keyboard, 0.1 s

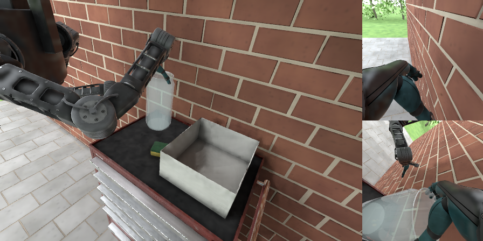R -74 271 784, 33 89 32, -69 0 72, 96, tips 14 -17 119, 21 115 117, 4 114 119, -13 116 116. L -362 544 1022, 37 81 46, 85 -10 -51, 96, tips 15 12 123, 21 -106 124, 4 -106 125, -13 -107 122. Base. Camera 544, 5 54 84, 99 -10 0

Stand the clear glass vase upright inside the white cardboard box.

R> thumb 0 5 -1 index 0 -1 -1 middle 0 -2 0 ring -1 -1 1
